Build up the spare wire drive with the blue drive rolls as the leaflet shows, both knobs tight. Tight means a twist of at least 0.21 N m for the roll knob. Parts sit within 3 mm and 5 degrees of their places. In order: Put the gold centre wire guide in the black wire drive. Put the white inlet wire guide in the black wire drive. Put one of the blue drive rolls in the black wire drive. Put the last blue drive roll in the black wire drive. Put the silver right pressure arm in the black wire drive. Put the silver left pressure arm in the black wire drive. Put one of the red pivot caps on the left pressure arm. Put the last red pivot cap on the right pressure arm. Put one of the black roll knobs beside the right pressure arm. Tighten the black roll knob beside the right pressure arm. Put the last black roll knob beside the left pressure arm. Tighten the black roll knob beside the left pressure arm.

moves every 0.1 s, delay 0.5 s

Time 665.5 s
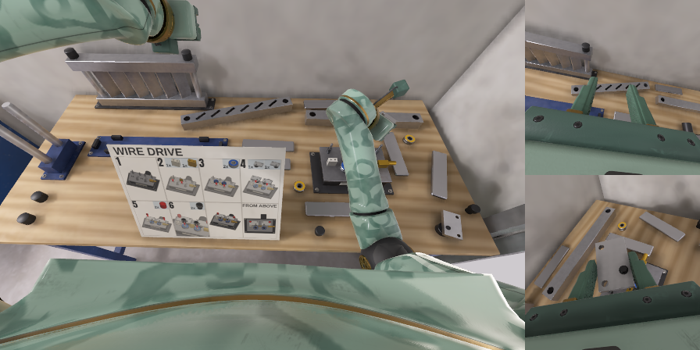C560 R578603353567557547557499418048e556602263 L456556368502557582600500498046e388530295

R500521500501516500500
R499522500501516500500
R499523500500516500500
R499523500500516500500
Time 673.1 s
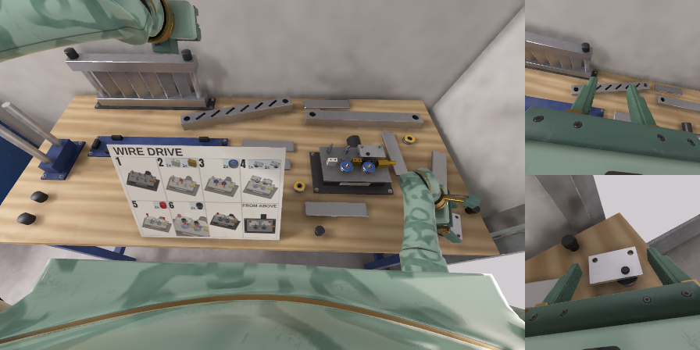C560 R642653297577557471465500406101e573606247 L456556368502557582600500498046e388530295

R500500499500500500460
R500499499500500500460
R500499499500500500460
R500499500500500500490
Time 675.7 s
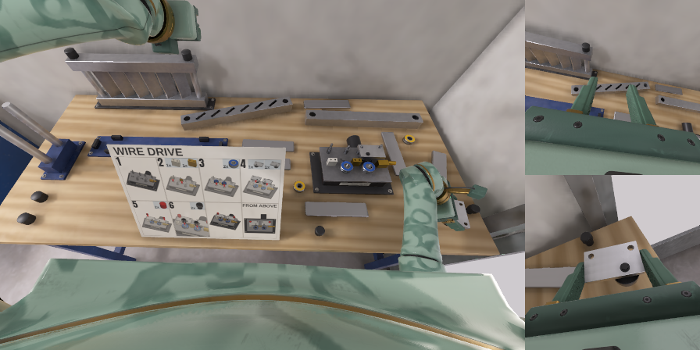C560 R635640304581558487484500401081e571608240 L456556368502557582600500498046e388530295

R475492521500482500500
R475493521500482500500
R474494520500481500500
R474494520501481500500e517496496
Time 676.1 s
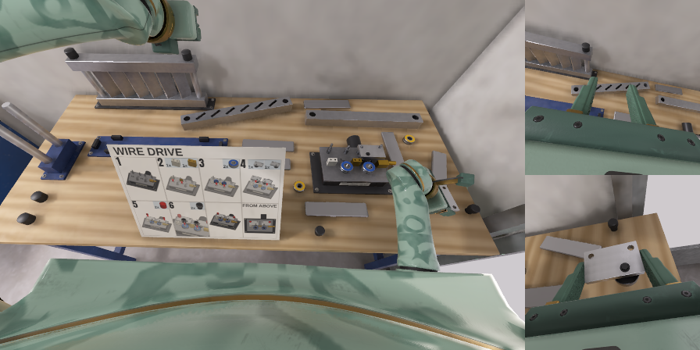C560 R624635313581558510512500401081e572608235 L456556368502557582600500498046e388530295

R474494520501482500500
R473495520500482500500
R473495520500482500500
R473495520500482500500
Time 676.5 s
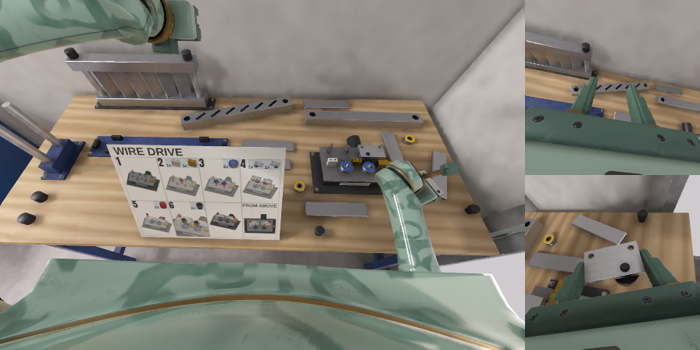C560 R613632322575558531539499408081e576607232 L456556368502557582600500498046e388530295

R473496520501481500500
R473497520501481501500
R473497519500482501500
R472497519500482500500
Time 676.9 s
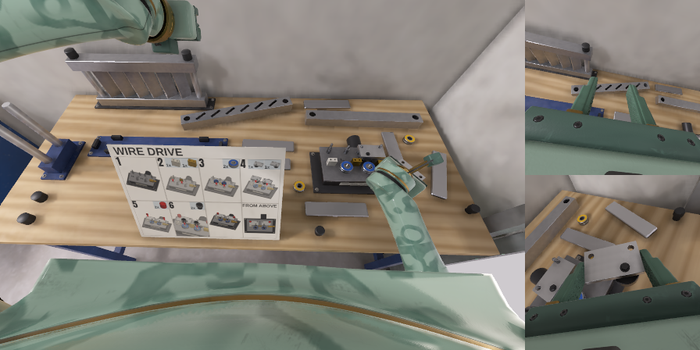C560 R601630331564557551563499422081e582606233 L456556368502557582600500498046e388530295

R472498519500481500500
R472499519500481500500
R472499518501482501500
R472500518501482501500
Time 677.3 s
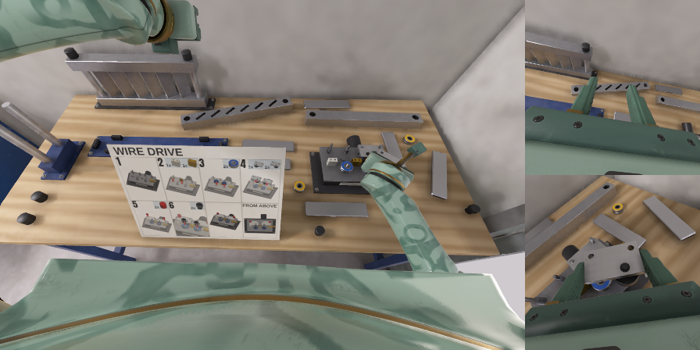C560 R588629339547557567582500442081e588603236 L456556368502557582600500498046e388530295

R473502518500482500500
R474507517500483500500
R478510514500485501500
R487507508501491501500
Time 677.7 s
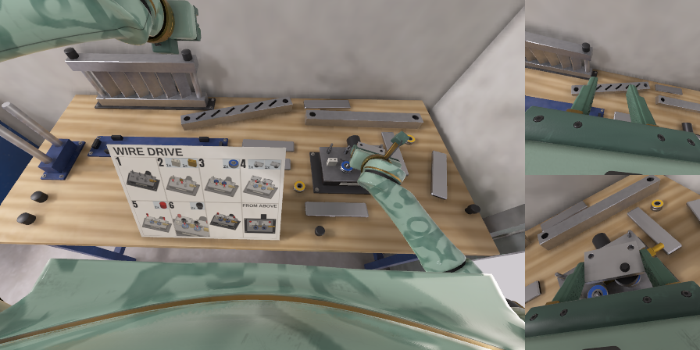C560 R576628347527558577595499467081e594600241 L456556368502557582600500498046e388530295

R497501503501497500500
hold
hold
R500500499500499500500
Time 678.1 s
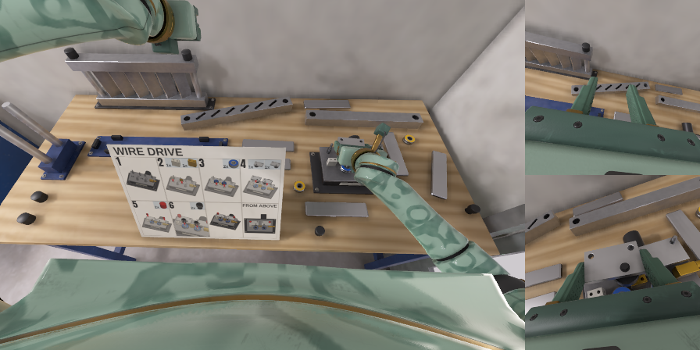C560 R564631355506558581600499493081e598596249 L456556368502557582600500498046e388530295

R500501499500499501500
R500502499
R499504499
R499506499
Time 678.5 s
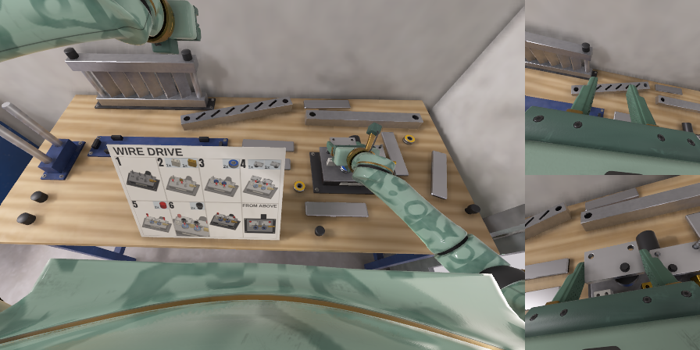C560 R562632356501557582600500498081e598596249 L456556368502557582600500498046e388530295

R500507499
R500505499
hold
hold
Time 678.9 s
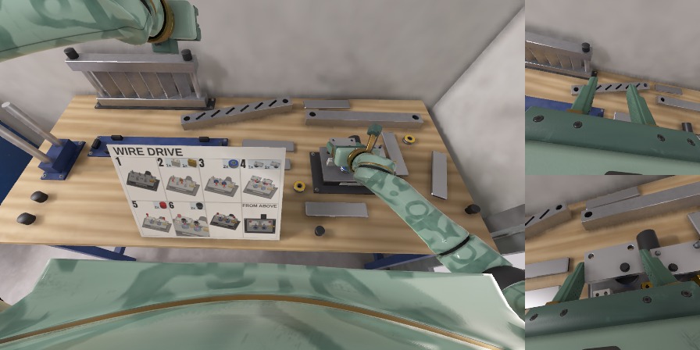C560 R562633356500557582600501499081e598596249 L456556368502557582600500498046e388530295

hold
R500503500
R500507500
R500511500
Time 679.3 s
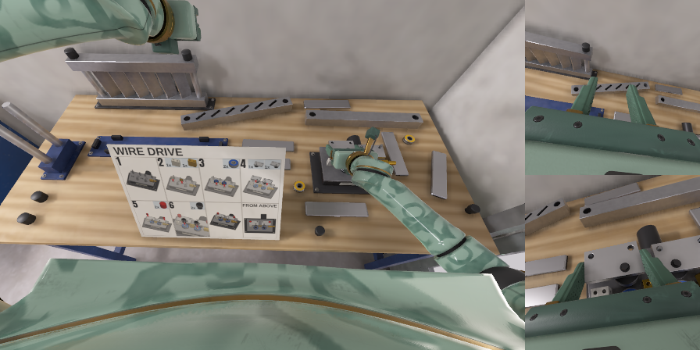C560 R561636356500557582600501499081e598596249 L456556368502557582600500498046e388530295

R500513500
R500506500
hold
hold
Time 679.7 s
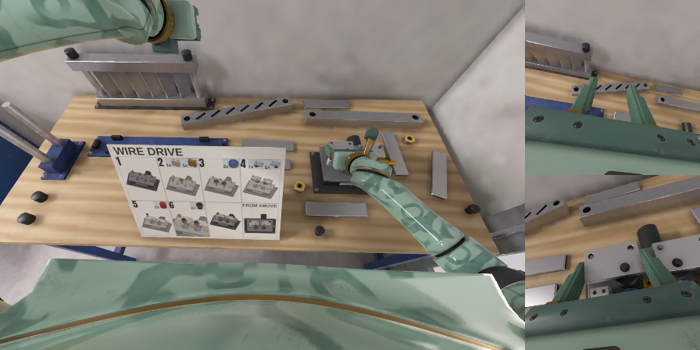C560 R562638356501557582600500499081e597597249 L456556368502557582600500498046e388530296

R499501500500499500510
R499501500500499500506
hold
hold
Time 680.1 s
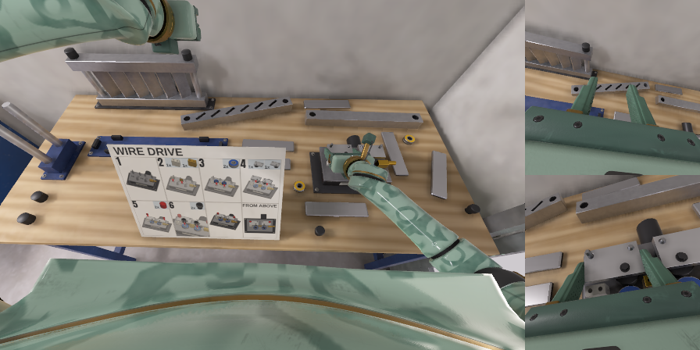C560 R562641356501557582600500499081e596597249 L456556368502557582600500498046e388530295

hold
hold
R501482500
R502465499e511494500
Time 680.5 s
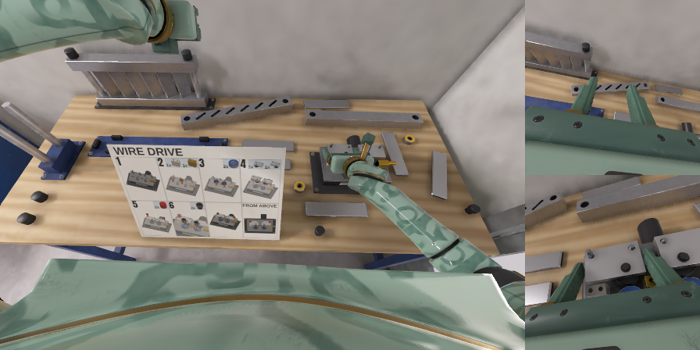C560 R561641356500557582600500500087e596597249 L456556368502557582600500498046e388530295

R510458493500497500500e524485495
R520460485500493500500e539473490
R528462481500490500500e549461486
R531465478500489500500
R532467477500489500500
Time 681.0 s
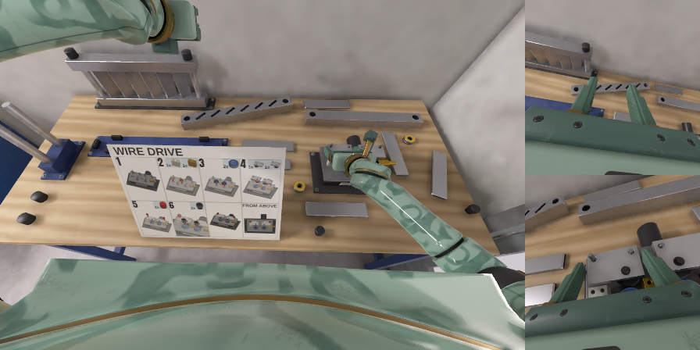C560 R562634356500557582600500500087e599596249 L456556368502557582600500498046e388530295

R531469476500489500500
R532470475500488500500
R534470474500488500500
R533472476501488500500
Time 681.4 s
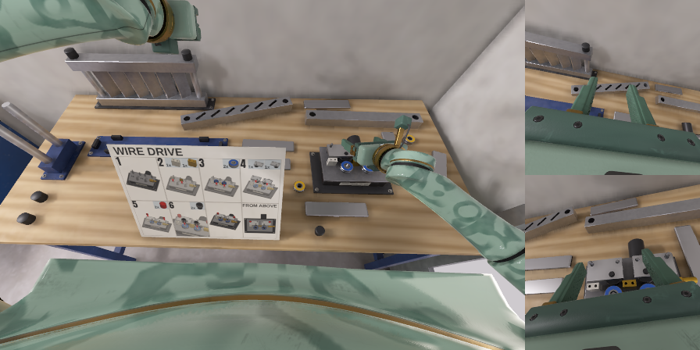C560 R572617348490557581599500513087e618580243 L456556368502557582600500498046e388530295

R529475478501488500500
R528484477499488500500
R530494475499489500500
R523499480499493500500
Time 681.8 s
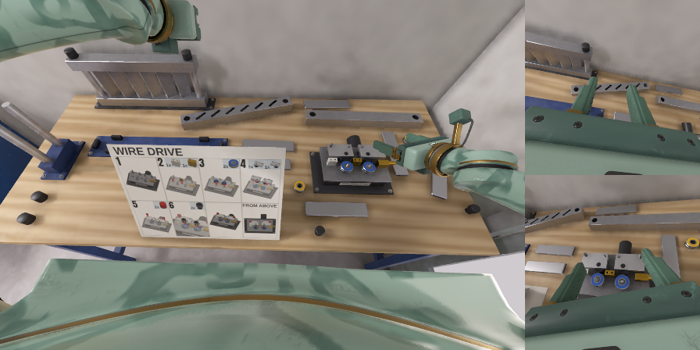C560 R587604337476557578596500529087e634548235 L456556368502557582600500498046e388530295

hold
R502501497500499500500
hold
hold
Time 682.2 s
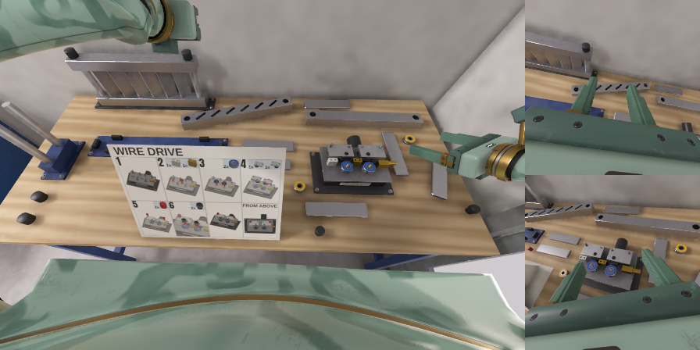C560 R599597327464557574590500544087e636524230 L456556368502557582600500498046e388530295

hold
hold
B500500501
B500499506
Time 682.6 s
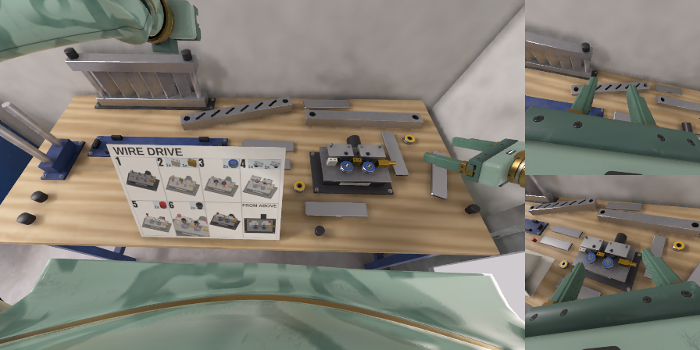C560 R602597325461557572588500547087e636523228 L456556368502557582600500498046e388530295

B499497513
B499495522
B499493530
B498491538
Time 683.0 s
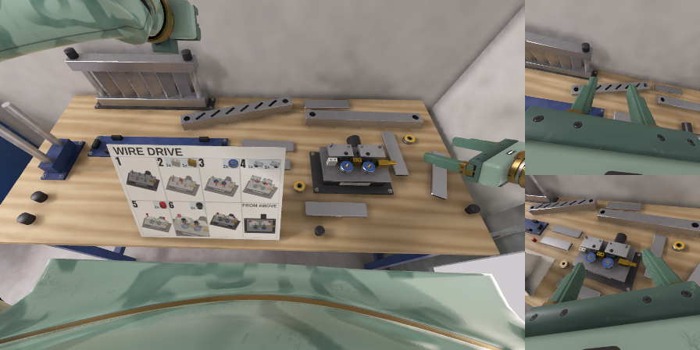C560 R602598325461557572588500547087e636523228 L456556368502557582600500498046e388530295

B497489546
B497487552
B497486558
R501500500 B497485564
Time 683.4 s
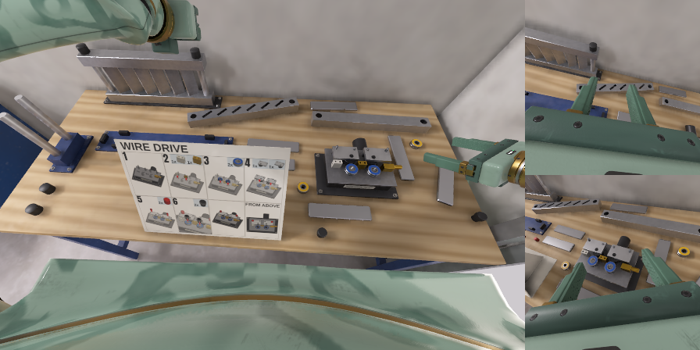C560 R602597325461557572588500547087e636523228 L456556368502557582600500498046e388530295

B497483570
B497482574
B497481577
B497481580
